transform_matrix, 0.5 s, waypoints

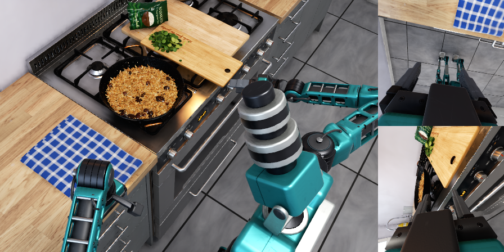R 399 -450 996, 91 16 -38, -24 -55 -80, 53. L 384 219 1130, 0 0 -100, 0 -100 0, 94. Camera 43 445 2038, 30 -50 -81, -82 -57 5
right matrix: 0.335 -0.239 0.911 0.399 -0.819 -0.552 0.156 -0.450 0.466 -0.799 -0.381 0.996; gripper: 0.053
left matrix: 1.000 0.002 0.001 0.384 0.002 -1.000 -0.002 0.219 0.001 0.002 -1.000 1.130; gripper: 0.094

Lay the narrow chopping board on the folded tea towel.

right matrix: 0.158 -0.122 0.980 0.405 -0.957 -0.263 0.121 -0.487 0.243 -0.957 -0.159 0.975; gripper: 0.050
left matrix: 1.000 0.002 0.000 0.382 0.002 -1.000 -0.001 0.242 0.000 0.001 -1.000 1.130
